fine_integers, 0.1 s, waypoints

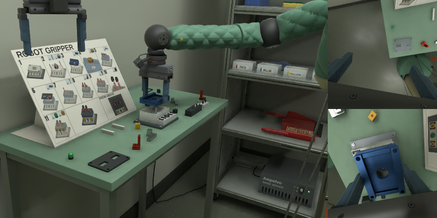R 668 226 887, 0 1 -100, 92 39 0, 70. L 494 636 1108, 0 0 -100, 0 -100 0, 110. Base. Camera -243 906 1224, 74 -59 -32, -61 -79 4
66823,22612,88737,-17338,-26161,-80,6968,49386,63600,110816,31393,1,-39,11000,0,0,0

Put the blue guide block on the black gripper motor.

66814,22612,87845,-17342,-26159,-93,5957,49357,63588,110811,31406,-1,-20,11000,-43,22,0
